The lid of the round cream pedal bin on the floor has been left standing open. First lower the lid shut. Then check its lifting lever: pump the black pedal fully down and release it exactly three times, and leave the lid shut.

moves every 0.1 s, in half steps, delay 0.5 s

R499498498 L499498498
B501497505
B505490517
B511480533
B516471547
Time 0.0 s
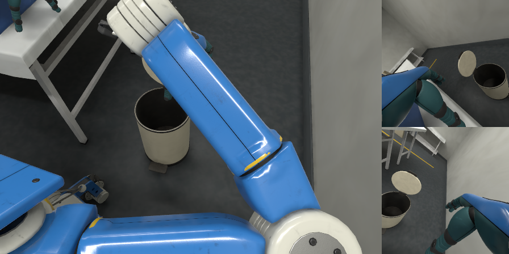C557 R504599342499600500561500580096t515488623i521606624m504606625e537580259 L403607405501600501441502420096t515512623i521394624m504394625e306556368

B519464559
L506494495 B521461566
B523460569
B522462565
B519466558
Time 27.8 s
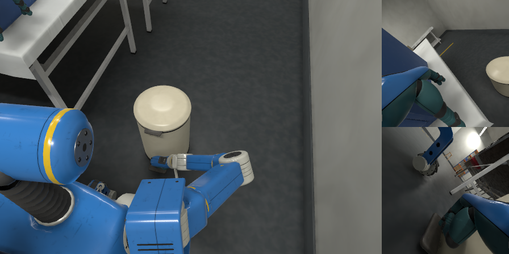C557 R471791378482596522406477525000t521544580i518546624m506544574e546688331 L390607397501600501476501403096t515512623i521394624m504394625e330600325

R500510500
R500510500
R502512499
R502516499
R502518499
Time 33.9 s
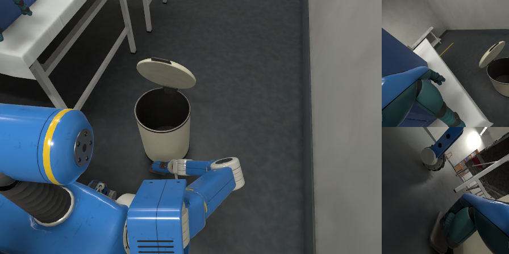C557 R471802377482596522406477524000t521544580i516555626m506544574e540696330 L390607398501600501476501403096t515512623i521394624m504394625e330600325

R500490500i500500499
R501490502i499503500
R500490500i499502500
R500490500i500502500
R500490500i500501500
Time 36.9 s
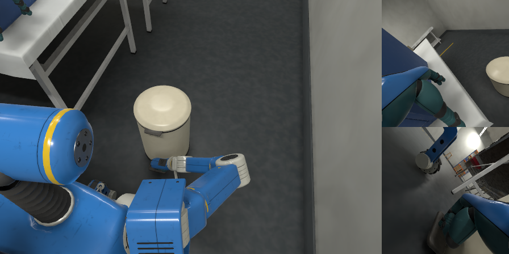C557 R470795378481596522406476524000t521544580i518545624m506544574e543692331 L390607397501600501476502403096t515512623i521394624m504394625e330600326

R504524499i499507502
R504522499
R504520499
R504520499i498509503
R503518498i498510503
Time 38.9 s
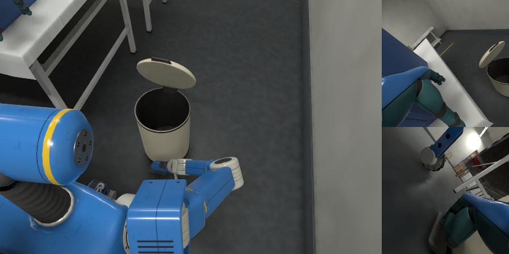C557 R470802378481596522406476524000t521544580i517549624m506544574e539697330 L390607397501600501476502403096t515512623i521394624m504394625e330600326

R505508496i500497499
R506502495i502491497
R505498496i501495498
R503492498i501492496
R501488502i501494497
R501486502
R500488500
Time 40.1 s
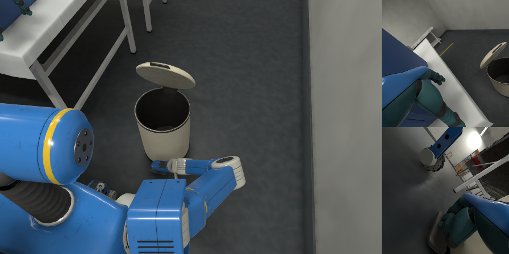C557 R471800377482596522406477524000t521544580i520537620m506544574e541695330 L390607397501600501476501403096t515512623i521394624m504394625e330600325

R500490500i499501500
R499490498i498502501
R499490498i498503501
R500490500i499501501
R500492500i498502501
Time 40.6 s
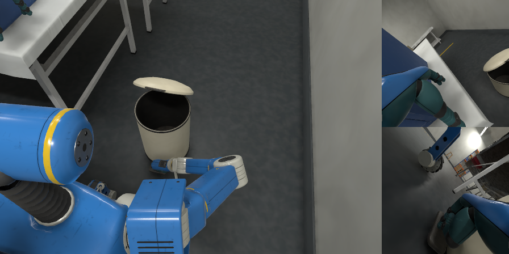C557 R471798377482596522406477524000t521544580i520537620m506544574e542693330 L390607397501600501476501403096t515512623i521394624m504394625e330600325

R500494500
R500492500i498502501
R500488500i498502501
R500486500i498504502
R500488500i499505502
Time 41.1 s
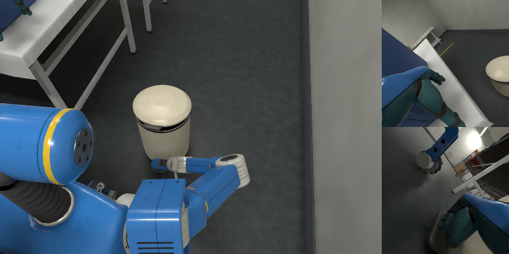C557 R471795377482596522406477524000t521544580i519537620m506544574e544691331 L390607397501600501476501403096t515512623i521394624m504394625e330600325

hold
Ri500502501
Ri500502501
hold
Ri499502501
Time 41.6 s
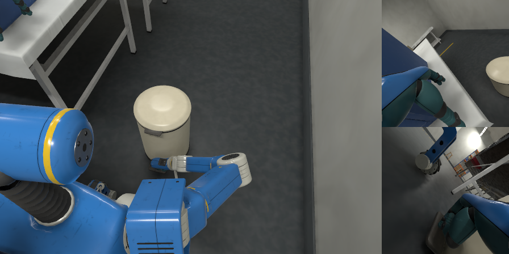C557 R471793377482596522406477524000t521544580i518543623m506544574e545690331 L390607397501600501476501403096t515512623i521394624m504394625e330600325

R499502498
R499508498
R500510500
R501510502
R502510499
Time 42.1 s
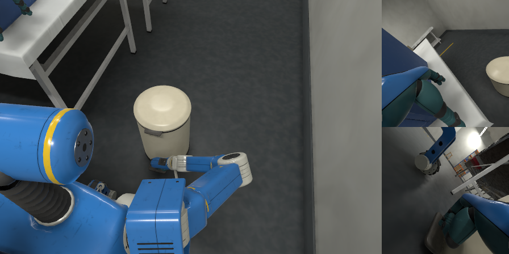C557 R471793377482596522406477524000t521544580i518546624m506544574e545690331 L390607397501600501476501403096t515512623i521394624m504394625e330600325

R502510499
R502514499
R503516498
R503520498
R503522498i500503501
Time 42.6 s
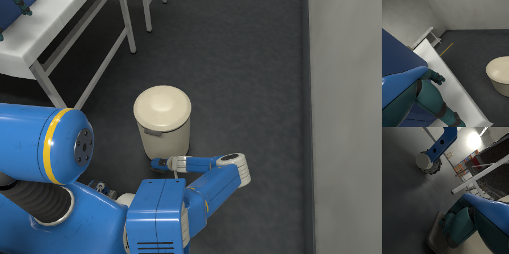C557 R471795378482596522406477524000t521544580i518546624m506544574e544692331 L390607397501600501476501403096t515512623i521394624m504394625e330600325

R503522498
R502522499
R502522499i499504501
R502522499
R503520498
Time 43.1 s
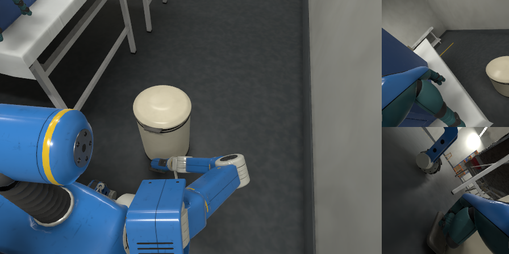C557 R470796378481596522406476524000t521544580i518545624m506544574e543693331 L390607397501600501476502403096t515512623i521394624m504394625e330600326

R503520498i499508502
R503518498
R502518499i499506502
R502518499i499506502
R502518499
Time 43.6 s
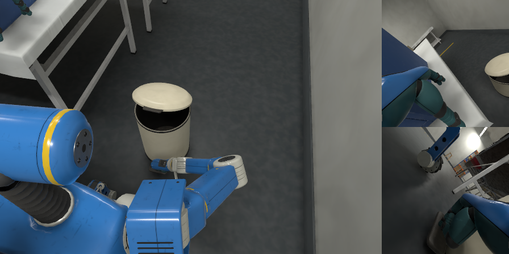C557 R470798378481596522406476524000t521544580i518545623m506544574e541694330 L390607397501600501476501403096t515512623i521394624m504394625e330600326

R503516498i499507502
R502514499
R500512497
R499512498i499506502
R499512498
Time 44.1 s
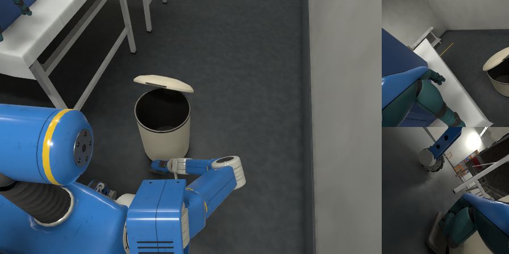C557 R471800378481596522406476524000t521544580i518546624m506544574e540696330 L390607397501600501476501403096t515512623i521394624m504394625e330600325

R500512497
hold
Ri498507502
hold
hold
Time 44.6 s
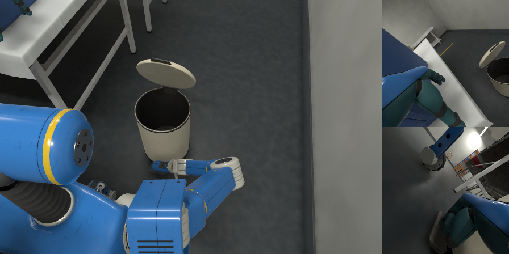C557 R471802378482596522406476524000t521544580i517547624m506544574e539697330 L390607397501600501476501403096t515512623i521394624m504394625e330600326

R500510497
R500504497
R500500497
R499494498
R500490500
R501486502i499503500
R501486502i499502500
R500488500i499500500
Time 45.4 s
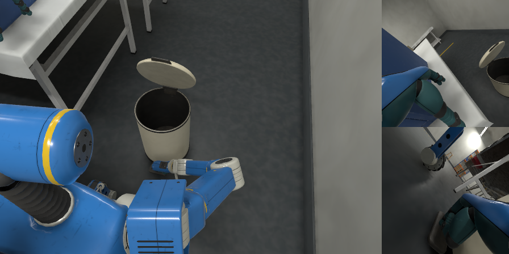C557 R471802377482596522406477524000t521544580i517550625m506544574e540697330 L390607397501600501476501403096t515512623i521394624m504394625e330600325

R500488500i500499500
R500488500i500499499
R500490500
R500492500i500497499
R500490500
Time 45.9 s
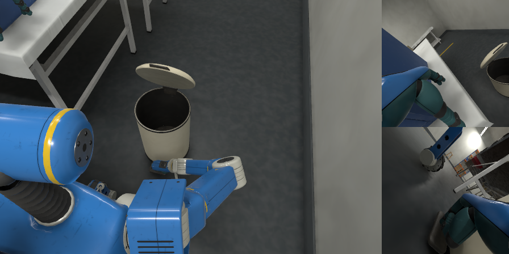C557 R471800377482596522406477524000t521544580i516552626m506544574e541695330 L390607397501600501476501403096t515512623i521394624m504394625e330600325

R500490500
R500490500
R500492500i500498499
R500492500
R500494500
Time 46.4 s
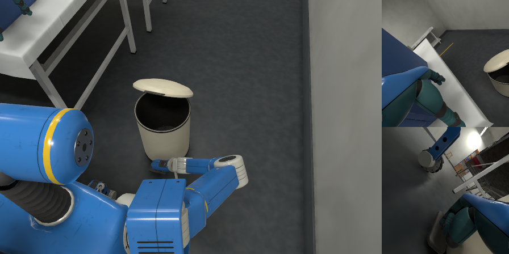C557 R471798377482596522406477524000t521544580i517550625m506544574e543693330 L390607397501600501476501403096t515512623i521394624m504394625e330600325

R502492499
R502492499i500499500
R502488499i500498500
R500486500i500499500
R500490500i500501500
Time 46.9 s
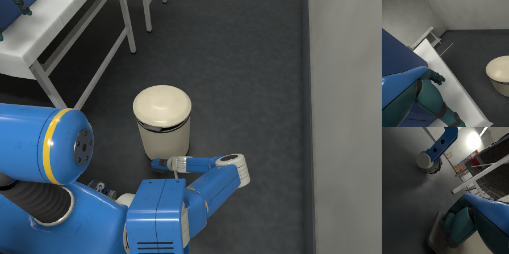C557 R471795378482596522406477524000t521544580i517548624m506544574e544691331 L390607397501600501476501403096t515512623i521394624m504394625e330600325

hold
hold
R500486497i500502501
R502472493i500502501
R507458489
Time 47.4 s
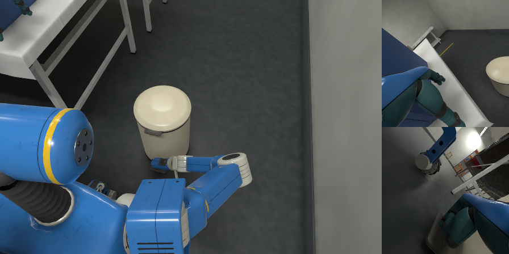C557 R471793377482596522406477524000t521544580i517546624m506544574e545690331 L390607397501600501476501403096t515512623i521394624m504394625e330600325

R513452485
R518446481
R524444479
R529440472
R534436468
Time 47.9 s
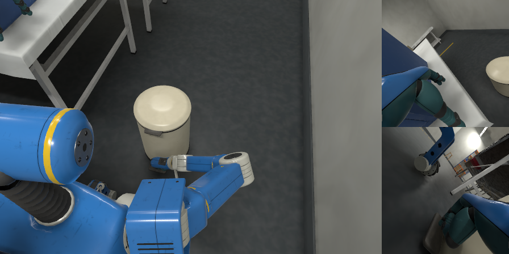C557 R471789377482596522406477524000t521544580i518547624m506544574e548686330 L390607397501600501476501403096t515512623i521394624m504394625e330600325

R540432466
R543432467
R544432465
R544434465
R542440469
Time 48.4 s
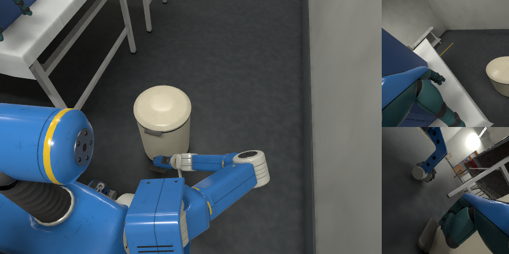C557 R477775371482596522406477524000t521544580i518548625m506544574e558674325 L390607398501600501476501403096t515512623i521394624m504394625e330600325

R535452473
R522472483
hold
hold
hold
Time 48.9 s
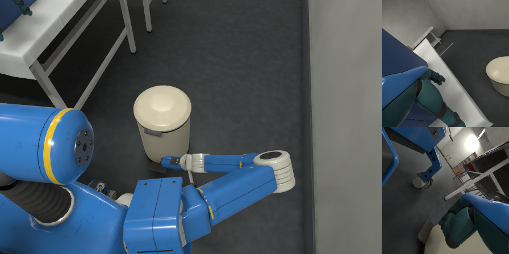C557 R490757361482596522406477524000t521544580i518548625m506544574e568656315 L390607397501600501476501403096t515512623i521394624m504394625e330600325

R499498498
Rt500500502i499503501m500500501
Rt499499516i498518504m500501512
Rt497483537i500537504m499509532
Rt495455540i502545500m498538546
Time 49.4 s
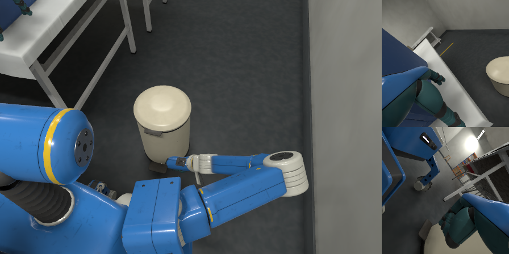C557 R492753359482596522406477524000t521544580i518548625m506544574e569652313 L390607397501600501476501403096t515512623i521394624m504394625e330600325

Rt496449525i504539496m499559536
Rt498463506i504523495m499551516
Rt499482498
Rm500509499
hold
hold
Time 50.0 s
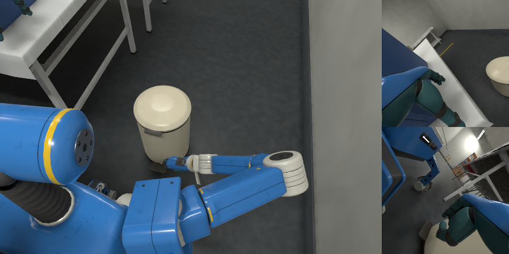C557 R492753359482596522406477524047t517516623i518589628m504566618e569652313 L390607397501600501476501403096t515512623i521394624m504394625e330600325

hold
hold
hold
hold
hold
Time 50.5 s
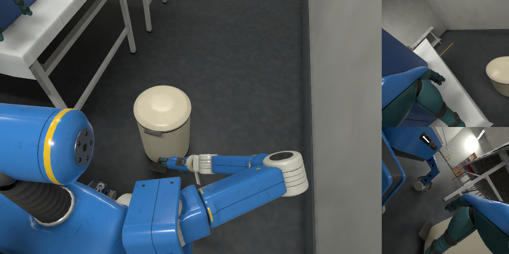C557 R492753359482596522406477524096t516488623i521601626m504606626e569652313 L390607397501600501476501403096t515512623i521394624m504394625e330600325

hold
hold
hold
hold
hold
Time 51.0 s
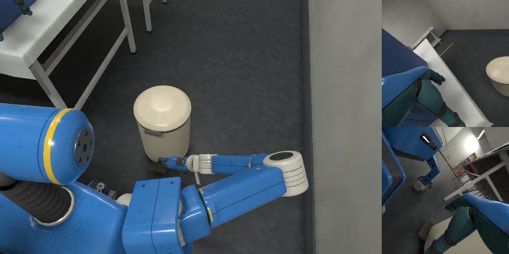C557 R492753359482596522406477524096t515488623i521601626m504606626e569652313 L390607397501600501476501403096t515512623i521394624m504394625e330600325

done
